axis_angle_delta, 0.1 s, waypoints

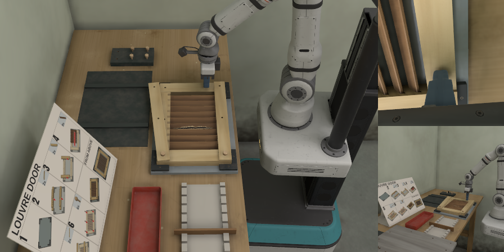R 373 -55 43, 1 0 -100, 6 -100 0, 0. Base. Camera 374 1135 1175, 3 -66 -75, -100 -5 0

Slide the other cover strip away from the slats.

position: -1.2 0.1 -0.2; rotation: 0.05 1.00 -0.01 0.6; gripper: 0.0
base: 0.0 0.0 0.0
